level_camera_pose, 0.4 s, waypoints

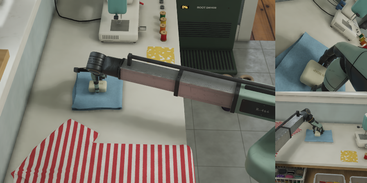R -154 1282 1489, 0 100 0, 3 0 100, 49, tips 15 11 125, 24 75 125, 7 76 125, -10 43 55. Camera 1319, 1 66 75, 100 -1 0
R462821622500600500503500600049t500500500i500500500m500500500r500500500

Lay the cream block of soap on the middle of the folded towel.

R462822622500600500503500600036t500503499i499499500m500498499
